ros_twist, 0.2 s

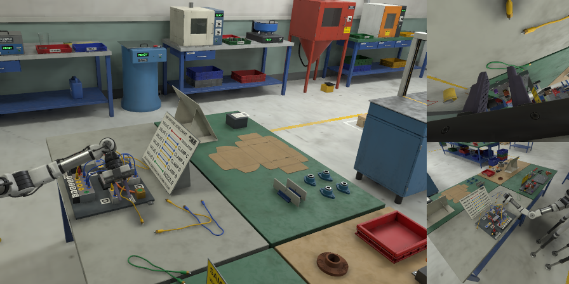R 815 163 138, 16 -66 -73, 98 5 17, 28. Base. Camera 650 -1138 1003, 35 83 -43, 93 -36 5

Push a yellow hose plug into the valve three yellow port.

twist: {linear: {x: 0.000, y: 0.000, z: 0.000}, angular: {x: 0.00, y: 0.00, z: 0.00}}
gripper: {position: 0.028}
cmd_vel: {linear: {x: 0.006, y: 0.005}, angular: {z: 0.00}}
